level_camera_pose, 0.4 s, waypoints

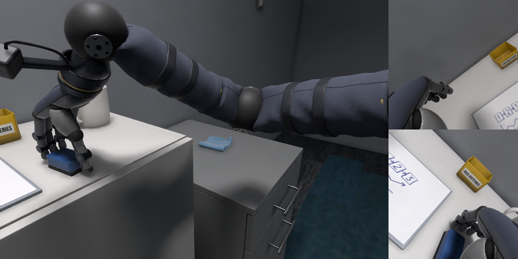R -220 188 352, 0 100 0, -88 0 48, 88, tips 15 -5 124, 21 98 125, 4 98 125, -13 99 121, -27 97 106. L -378 -58 166, 0 100 0, 79 0 -62, 96, tips 15 12 123, 21 -106 124, 4 -106 125, -13 -107 122, -28 -104 102. Camera 388, 0 37 93, 100 1 0
R445547338500600500412500548088t500500500i500500500m500500500r500500500l500500500 L405485291500600500579500438096t500500500i500500500m500500500r500500500l500500500

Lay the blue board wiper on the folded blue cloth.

R445547338500600500412500548078t500505500i500495500m500495500r500494500l500496502
